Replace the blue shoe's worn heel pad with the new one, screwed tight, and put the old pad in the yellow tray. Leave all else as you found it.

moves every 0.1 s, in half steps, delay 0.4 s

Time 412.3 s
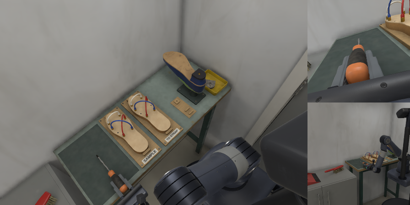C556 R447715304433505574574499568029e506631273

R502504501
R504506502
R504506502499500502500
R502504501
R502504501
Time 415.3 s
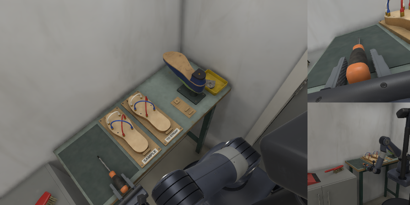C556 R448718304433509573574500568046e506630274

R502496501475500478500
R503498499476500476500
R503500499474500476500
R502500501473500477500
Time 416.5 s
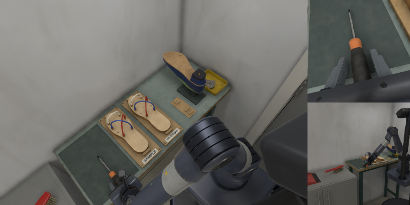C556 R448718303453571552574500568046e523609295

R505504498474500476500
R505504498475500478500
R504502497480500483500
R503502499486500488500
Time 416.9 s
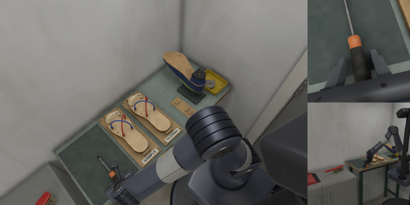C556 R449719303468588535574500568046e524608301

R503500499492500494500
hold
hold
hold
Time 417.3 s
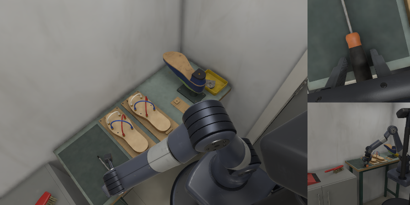C556 R449720302482596520574500568046e522608304

R502500501500500500494
hold
R501500503
R501502503
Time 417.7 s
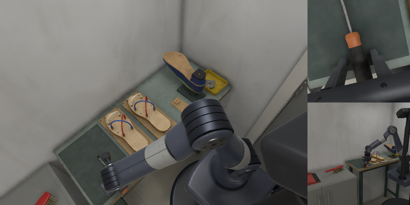C556 R449720302484597518574500568046e522608305

hold
R501502503
R501502503
hold
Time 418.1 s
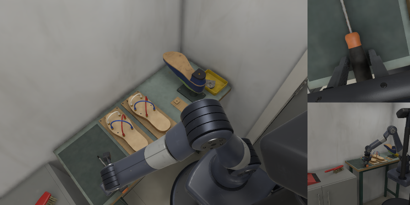C556 R449720302484597518574500568040e522608305

R501500503
hold
hold
hold
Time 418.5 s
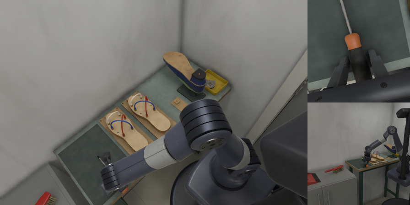C556 R449721302484597518574500568040e522609305

R502498501500500500460
hold
hold
hold
hold
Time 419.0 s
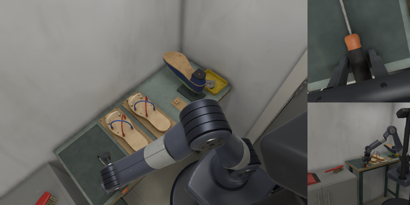C556 R449721303484597518574500568038e521609305

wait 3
R502486501
R500472500
R500454500
R498442504
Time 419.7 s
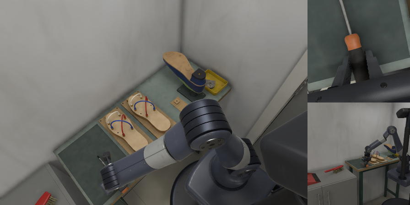C556 R449721303484597518574500568029e521609305

R499438506502502501500
R499438511500506500500
R500438513500510500500
R500438518500514500500
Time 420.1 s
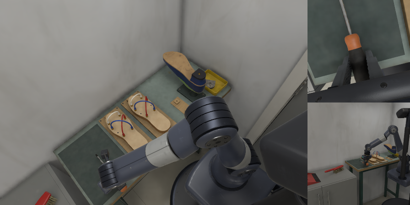C556 R449712303484597518574500568029e526606306

R501440521500518500500
R501444521500520500500
R500444522502520501500
R498442526502520501500
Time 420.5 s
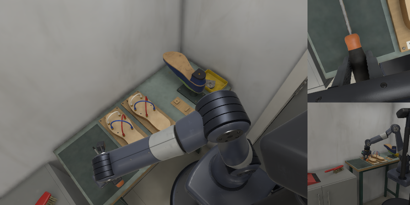C556 R448698305485597519578500562029e532604308

R497446528500520500500
R500452531500520500500
R504462540501522503500
R505472547503522504500
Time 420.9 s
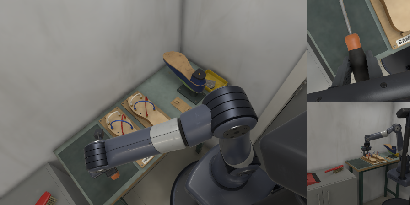C556 R448686310488597521587500550029e534603309

R510484555503524504500
R514492557501526503500
R516494560501526503500
R515494562503526504500
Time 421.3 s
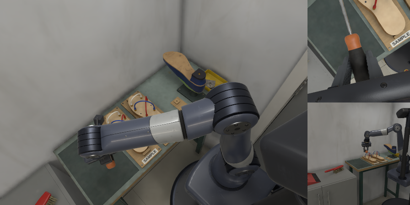C556 R448678319490597523594501534029e536602311

R516494560502526505500
R516492560502526505500
R515492559503526504500
R515492559503526504500
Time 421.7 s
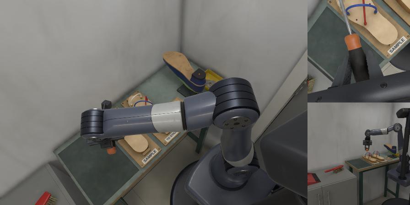C556 R450677331493596526599503515029e537602314

R516494560503526504500
R517494558503526504500
R515496557503526504500
R514496557503526504500
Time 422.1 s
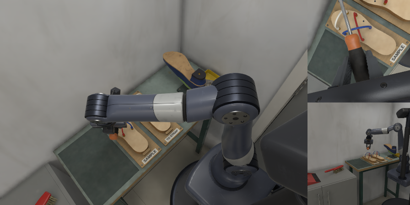C556 R453675344495596528600506495029e538602317

R514496557502526505500
R515496557504526506500
R516496560504524506500
R515496562502522505500
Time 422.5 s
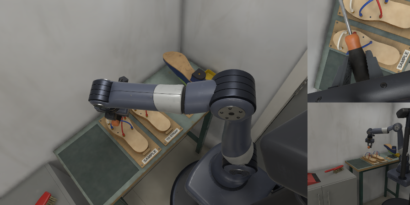C556 R456675357499595530597509476029e538602320

R513500558503520508500
R512504560503518511500
R512504560503516511500
R512504560503516513500
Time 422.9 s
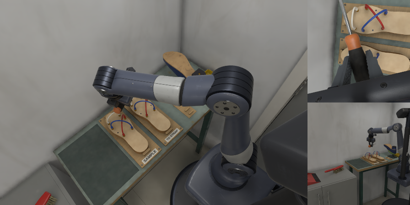C556 R459674370500595531590514459029e537602323

R512504560503516513500
R511506557503516513500
R511504557503514513500
R513504558503514513500
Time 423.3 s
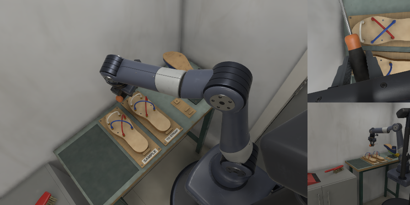C556 R461675382497594533583520448029e537603326

R515506559502512514500
R519512555499508515500
R523518548494504517500
R524524541491500518500
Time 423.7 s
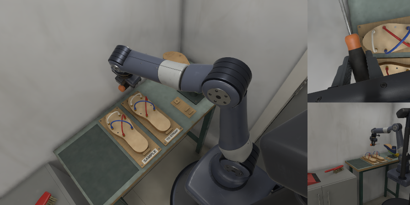C556 R463677396491593535573530438029e537604331

R525532540489498517500
R525536535489496517500
R526540532491496513500
R528542528494498508500
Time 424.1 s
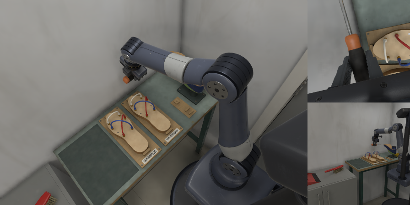C556 R467681408481593531567536434029e539604335

R526542524
R523544521503502499500
R525546522507504495500
R528548524509504491500
